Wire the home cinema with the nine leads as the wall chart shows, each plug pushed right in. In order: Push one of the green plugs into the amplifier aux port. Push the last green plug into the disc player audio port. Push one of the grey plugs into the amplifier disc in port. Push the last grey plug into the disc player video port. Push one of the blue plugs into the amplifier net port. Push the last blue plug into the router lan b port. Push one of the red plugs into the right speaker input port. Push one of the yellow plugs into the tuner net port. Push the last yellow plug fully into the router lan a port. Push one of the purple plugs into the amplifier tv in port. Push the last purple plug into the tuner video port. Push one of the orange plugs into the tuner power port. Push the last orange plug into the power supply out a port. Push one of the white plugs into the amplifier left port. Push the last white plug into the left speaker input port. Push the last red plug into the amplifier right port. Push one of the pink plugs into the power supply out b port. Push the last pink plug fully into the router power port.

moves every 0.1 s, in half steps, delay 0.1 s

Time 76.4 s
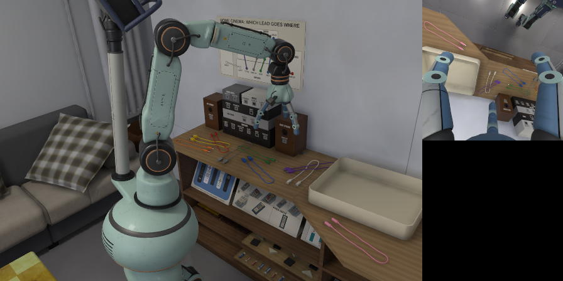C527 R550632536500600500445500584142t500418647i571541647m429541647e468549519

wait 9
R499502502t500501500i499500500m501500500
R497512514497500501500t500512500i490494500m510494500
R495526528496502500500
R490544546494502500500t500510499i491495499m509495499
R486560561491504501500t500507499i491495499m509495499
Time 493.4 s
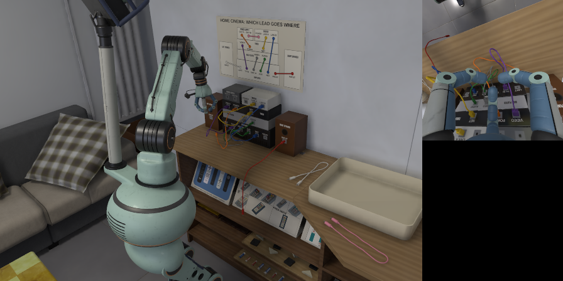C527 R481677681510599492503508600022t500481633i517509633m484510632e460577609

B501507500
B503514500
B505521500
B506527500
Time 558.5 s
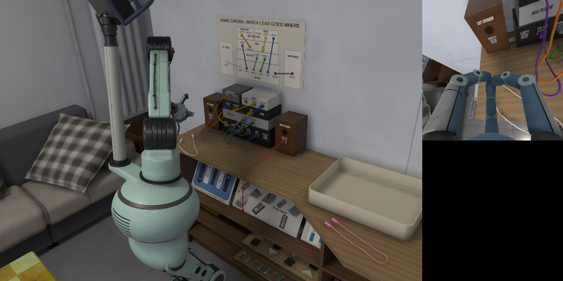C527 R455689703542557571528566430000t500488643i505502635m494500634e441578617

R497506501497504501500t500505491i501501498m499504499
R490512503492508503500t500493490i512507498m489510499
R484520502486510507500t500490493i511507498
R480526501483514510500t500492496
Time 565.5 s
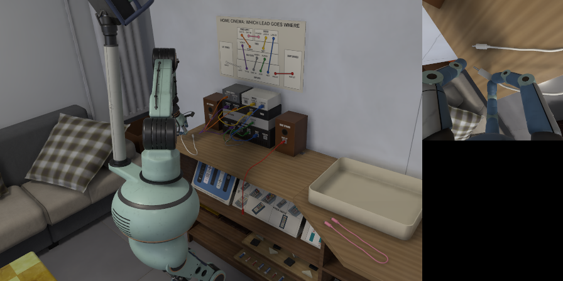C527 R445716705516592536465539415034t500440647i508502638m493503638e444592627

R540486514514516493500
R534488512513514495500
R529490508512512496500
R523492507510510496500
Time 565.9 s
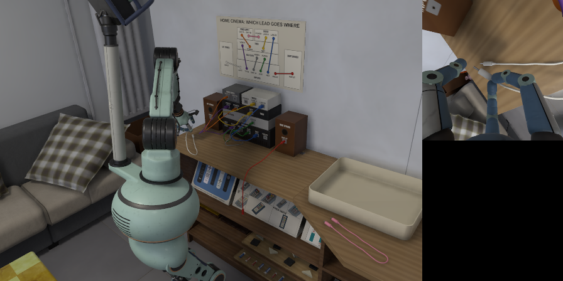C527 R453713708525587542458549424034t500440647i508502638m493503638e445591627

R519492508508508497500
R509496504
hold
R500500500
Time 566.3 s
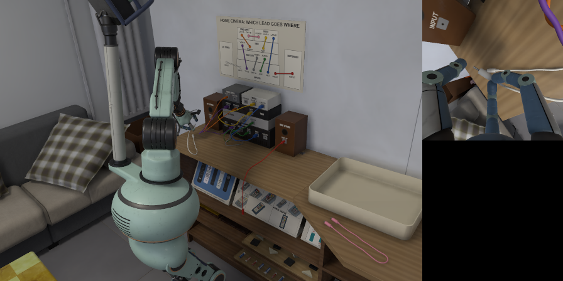C527 R457711709528585545455553428034t500440647i508502638m493503638e446591627

hold
Rt500513500
Rt500522501
Rt500516503
Rt500514502
Rt500515501
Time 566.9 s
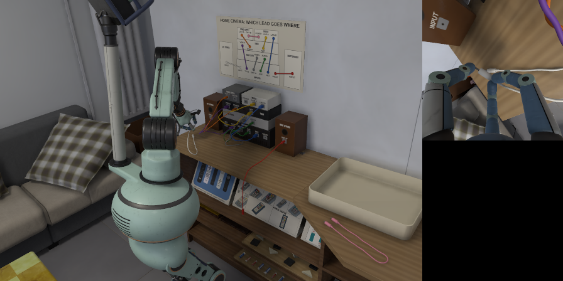C527 R457711709528585545455553428022t500458648i508502638m493503638e446591627

Rt500517500
Rt500517499
Rt500519497i491496494m509497495
hold
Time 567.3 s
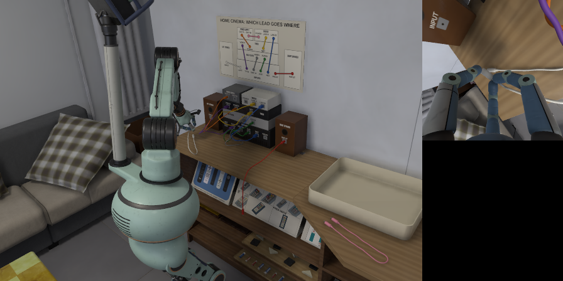C527 R457711709528585545455553428016t500470651i508505639m493506639e446591627

hold
hold
Rt500501501i489498494m509498495
Rt500499501m509499495
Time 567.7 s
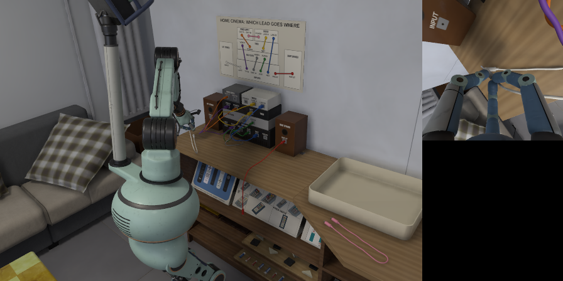C527 R457711709528585545455553428006t500484648i509503639m494504639e446591627

Rt500498501i489499494m510499495
Rt500502496
Rt500500495
hold
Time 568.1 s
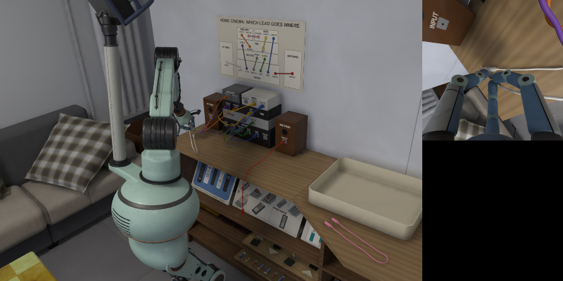C527 R457711709528585545455553428006t500483648i509503639m493504639e446591627

Rt500501496
Rt500503499
Rt500503501
hold
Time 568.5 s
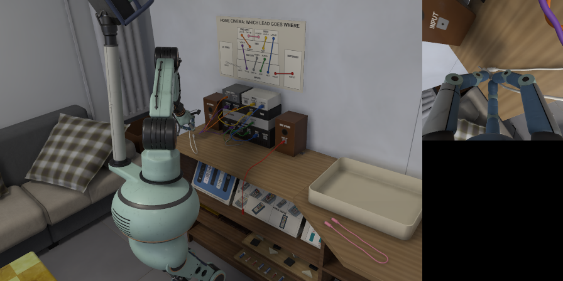C527 R457711709528585545455553428005t500484643i509503639m494504639e446591627

hold
hold
Rt500498503
Rt500498504
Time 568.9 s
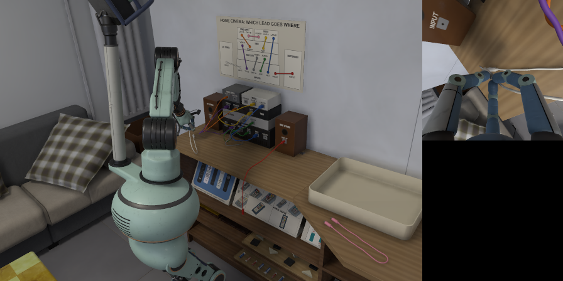C527 R457711709528585545455553428005t500486645i509504639m494505639e446591627

Rt500498504
hold
Rt500501500
Rt500501497
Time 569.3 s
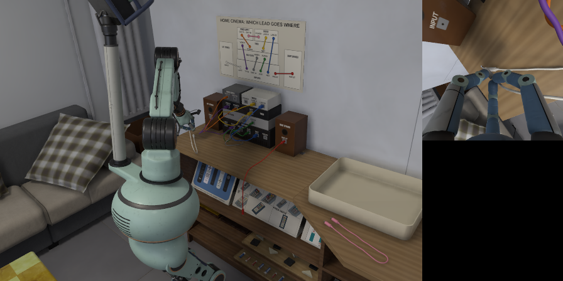C527 R457711709528585545455553428006t500484649i509504640m494504639e446591627

Rt500505495
Rt500505494
Rt500508494
hold
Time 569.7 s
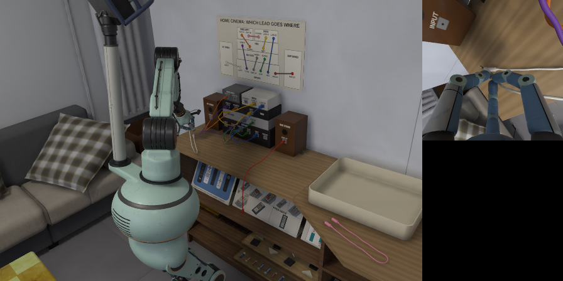C527 R457711709528585545455553428004t500487644i509504640m494505639e446591627

Rt500505500
Rt500501504
hold
hold
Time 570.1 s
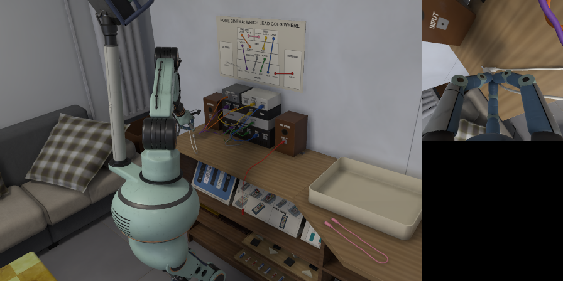C527 R457711709528585545455553428002t500491644i509504640m494505640e446591627

hold
hold
hold
hold
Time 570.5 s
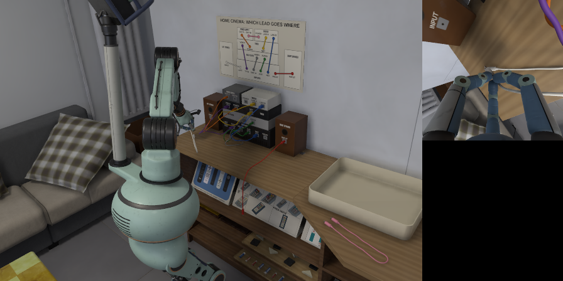C527 R457711709528585545455553428002t500490646i508504640m494505640e446591627

hold
R504500502500500494500
R509498504499498487500
R514498508498498480500
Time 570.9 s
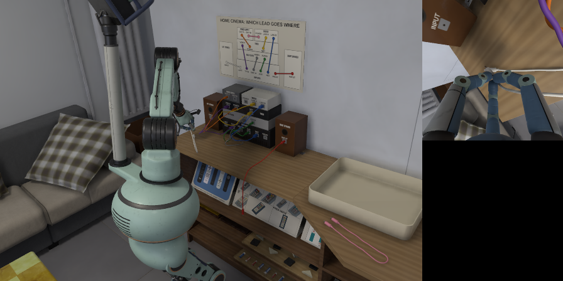C527 R457711709531584545457554428002t500490646i508504640m494505640e446591627

R518496509499498471500
R520496510499496465500
R521496511498496462500
R527498509497498460500
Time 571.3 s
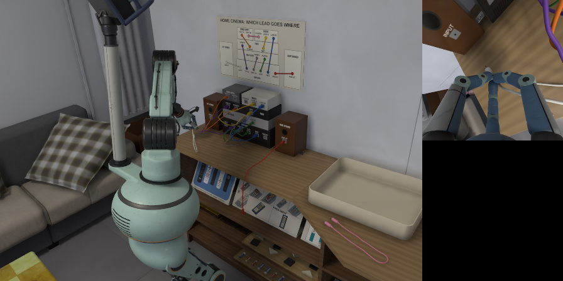C527 R462710711547576545472561426002t500490646i508504640m494505640e443594629

R529498509500500459500
R530502510500500459500
R534504507499502461500
R537506504501502461500
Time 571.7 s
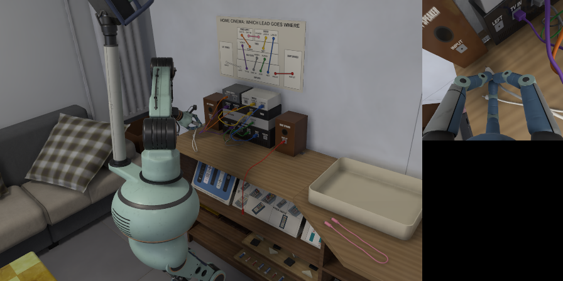C527 R469710713567560544491565425002t500490646i508505640m494505640e439603633

R540510501501504460500
R550514499501506461500
R557516497501508466500
R556516495503508476500
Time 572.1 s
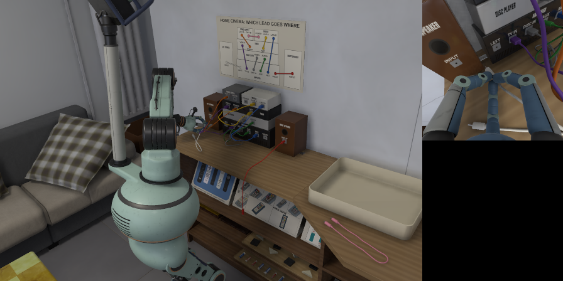C527 R481712713584537540508565425002t500490646i508505640m494505640e439619638

R552514493502508484500
R545510495502508490500
R538510496502506494500
R528508496501504498500
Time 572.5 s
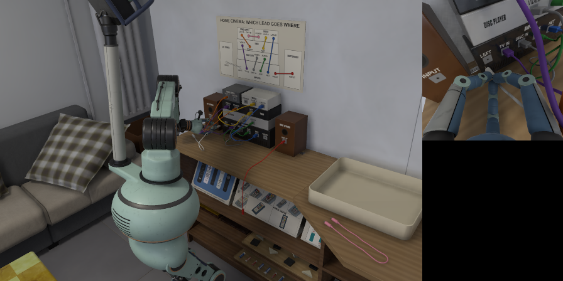C527 R491714712589529536509566425002t500490646i508504640m494505640e443626639

R519504497500504500500
R510502497
R504500500
hold
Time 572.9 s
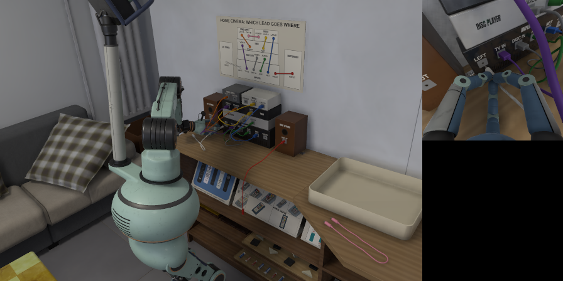C527 R494715712589529534508566425002t500490646i508504640m494505640e444627639

hold
hold
R501500503
R505500504
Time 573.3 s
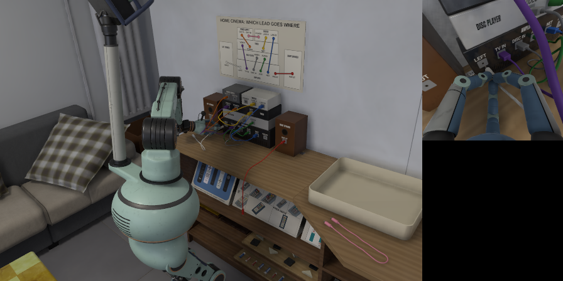C527 R494715712589529534508566425002t500490646i508504640m494505640e444626639

R507500505
R505498504
R505498504
R503498503
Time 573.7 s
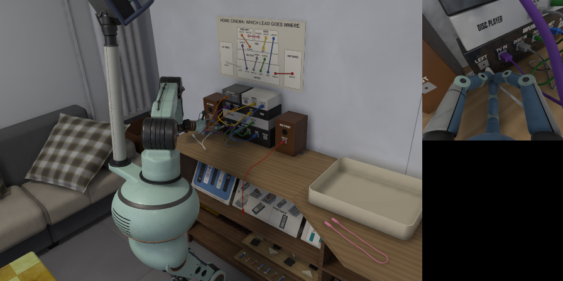C527 R495714713589529534508566425002t500490646i508504640m494505640e445627640

R503500503
R504500506
R506500507
R507500505
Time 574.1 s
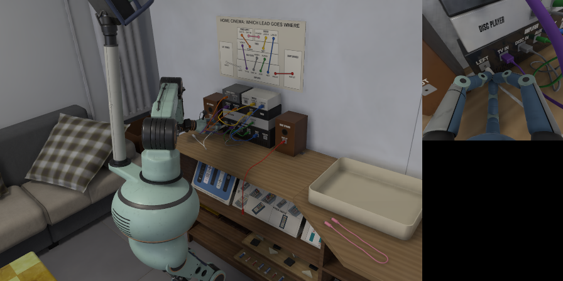C527 R496714714590529534508566425002t500490646i508504640m494505640e445628640

R505500504
R504500506
hold
hold
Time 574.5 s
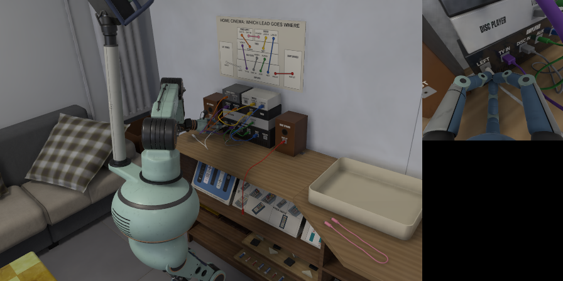C527 R497714715590529534508566425002t500490646i508505640m494505640e446628640

hold
R505500504
R508500507
R509500510
R509498510
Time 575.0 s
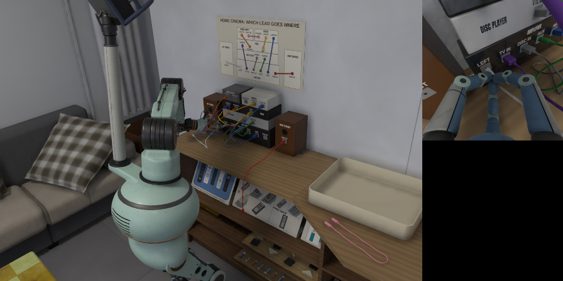C527 R497714715590529534508566425002t500490646i508505640m494505640e446629640

R510498513
R510498513t500494500
R511500511t500491500
R509500510
